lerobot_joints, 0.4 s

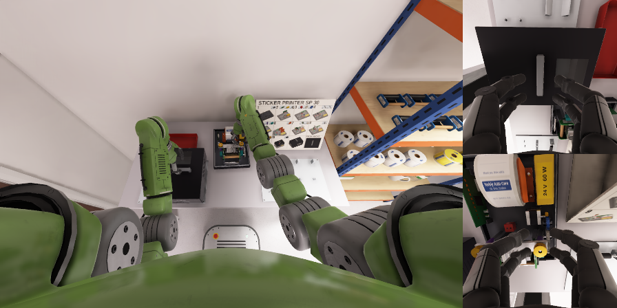R joints -16 22 37 39 139 120 -117, 594 -54 118, 0 0 -100, 2 -100 0, 32, tips 18 -24 146, 18 24 146, -18 24 147, -18 -24 147. L joints 10 -37 81 69 120 148 -69, 413 254 183, 0 0 -100, 100 0 0, 46, tips 18 31 147, 18 -31 146, -18 -31 147, -18 31 146. Torso joints 846. Base. Head 0 60. Camera 100 1 826, 50 0 -87, 0 -100 0
{"right_j1.pos": -15.5, "right_j2.pos": 21.9, "right_j3.pos": 36.5, "right_j4.pos": 38.7, "right_j5.pos": 139.3, "right_j6.pos": 119.9, "right_j7.pos": -116.7, "right_grip.pos": 25, "right_thumb_x.pos": 18.4, "right_thumb_y.pos": -24.1, "right_thumb_z.pos": 146.3, "right_index_x.pos": 18.4, "right_index_y.pos": 24.0, "right_index_z.pos": 146.4, "right_middle_x.pos": -18.4, "right_middle_y.pos": 24.5, "right_middle_z.pos": 146.6, "right_ring_x.pos": -18.4, "right_ring_y.pos": -23.8, "right_ring_z.pos": 146.9, "left_j1.pos": 9.7, "left_j2.pos": -37.4, "left_j3.pos": 80.8, "left_j4.pos": 69.3, "left_j5.pos": 120.1, "left_j6.pos": 147.7, "left_j7.pos": -69.4, "left_grip.pos": 36, "left_thumb_x.pos": 18.5, "left_thumb_y.pos": 30.7, "left_thumb_z.pos": 146.6, "left_index_x.pos": 18.4, "left_index_y.pos": -31.0, "left_index_z.pos": 146.3, "left_middle_x.pos": -18.4, "left_middle_y.pos": -31.0, "left_middle_z.pos": 146.8, "left_ring_x.pos": -18.4, "left_ring_y.pos": 30.9, "left_ring_z.pos": 146.4, "t1.pos": 845.9, "forward.pos": 0.0, "left.pos": 0.0, "turn_left.pos": 0.0, "pan.pos": 0.1, "tilt.pos": 60.0}

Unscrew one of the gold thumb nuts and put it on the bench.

{"right_j1.pos": -15.1, "right_j2.pos": 21.1, "right_j3.pos": 35.3, "right_j4.pos": 41.7, "right_j5.pos": 138.4, "right_j6.pos": 120.9, "right_j7.pos": -99.6, "right_grip.pos": 25, "right_thumb_x.pos": 18.4, "right_thumb_y.pos": -24.2, "right_thumb_z.pos": 146.2, "right_index_x.pos": 18.4, "right_index_y.pos": 23.1, "right_index_z.pos": 146.5, "right_middle_x.pos": -18.4, "right_middle_y.pos": 24.1, "right_middle_z.pos": 146.5, "right_ring_x.pos": -18.4, "right_ring_y.pos": -23.5, "right_ring_z.pos": 146.9, "left_j1.pos": 9.7, "left_j2.pos": -37.4, "left_j3.pos": 80.8, "left_j4.pos": 69.3, "left_j5.pos": 120.1, "left_j6.pos": 147.7, "left_j7.pos": -69.4, "left_grip.pos": 37, "left_thumb_x.pos": 18.5, "left_thumb_y.pos": 30.9, "left_thumb_z.pos": 146.6, "left_index_x.pos": 18.4, "left_index_y.pos": -31.9, "left_index_z.pos": 146.0, "left_middle_x.pos": -18.4, "left_middle_y.pos": -31.7, "left_middle_z.pos": 146.5, "left_ring_x.pos": -18.4, "left_ring_y.pos": 31.2, "left_ring_z.pos": 146.1, "t1.pos": 845.9, "forward.pos": -0.1, "left.pos": 0.1, "turn_left.pos": 0.0, "pan.pos": 0.1, "tilt.pos": 60.0}
